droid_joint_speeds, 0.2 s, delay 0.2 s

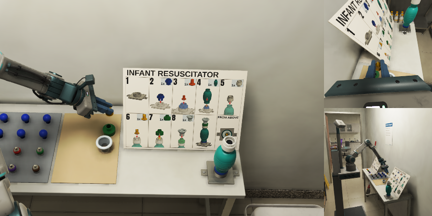R joints -27 51 -36 111 128 -24 130, 571 -165 175, 18 -70 -69, -97 -23 -1, 14. Torso joints 613. Camera -250 -291 1188, 63 -4 -77, -2 -100 4

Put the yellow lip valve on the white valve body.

[0.39, 0.01, -0.14, 0.05, -0.08, 0.19, -0.04, 1.00, 0.000]
